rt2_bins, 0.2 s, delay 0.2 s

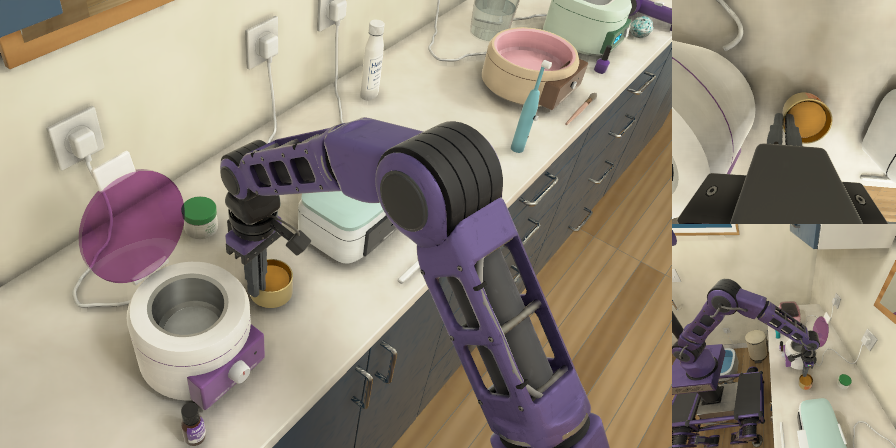R 559 -93 889, 0 0 -100, 2 -100 0, 4. Camera 61 373 1719, 42 -56 -71, -76 -64 6

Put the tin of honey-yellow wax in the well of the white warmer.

0 129 129 161 128 128 128 255
